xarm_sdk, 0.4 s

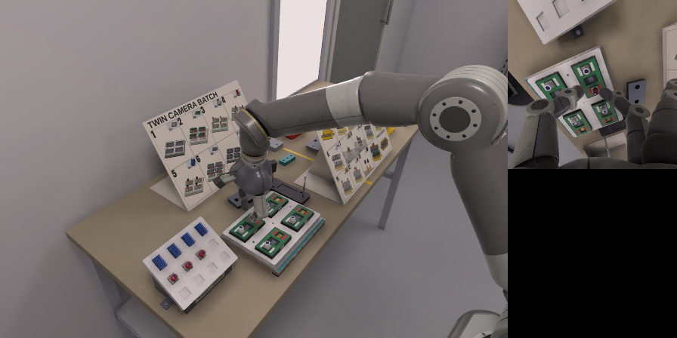R 677 56 104, 10 -1 -99, 96 -28 10, 26, tips 0 -27 176, 30 124 158, 0 23 178, -30 124 158. Base. Camera 166 517 739, 59 -55 -59, -68 -73 0
arm.set_servo_cartesian([677.3, 56.0, 104.1, 174.1, -1.3, 73.9])
arm.set_gripper_position(148)
arm.move_thumb(0.0, -27.1, 175.8)
arm.move_index(30.3, 123.9, 157.8)
arm.move_middle(0.0, 22.7, 177.9)
arm.move_ring(-30.3, 123.9, 157.7)
base.move(0.0, 0.0, 0.0)

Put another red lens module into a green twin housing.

arm.set_servo_cartesian([654.5, 118.9, 127.3, 163.8, -0.3, 96.8])
arm.set_gripper_position(135)
arm.move_thumb(0.0, -24.9, 175.8)
arm.move_index(30.3, 124.6, 157.1)
arm.move_middle(0.0, 22.8, 177.8)
arm.move_ring(-30.3, 125.4, 156.0)
base.move(-0.1, 0.0, 0.0)
